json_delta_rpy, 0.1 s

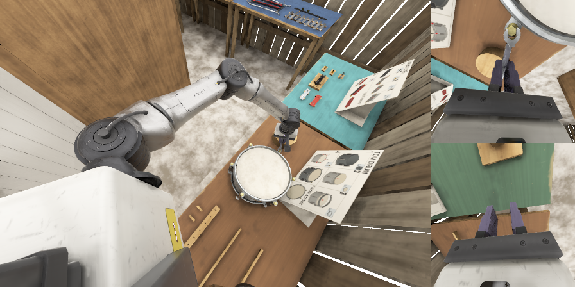R -151 -109 133, -28 -24 -93, -45 89 -9, 27. L 634 269 184, 17 -11 -98, -74 65 -19, 9. Base. Head 70 64. Camera 181 58 867, 15 41 -90, 94 -35 0

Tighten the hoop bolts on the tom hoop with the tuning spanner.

{"left": {"position": {"x": 0.3, "y": -0.6, "z": -1.1}, "rotation": {"roll": 1.6, "pitch": 3.3, "yaw": -0.1}, "grip": 0.00}}
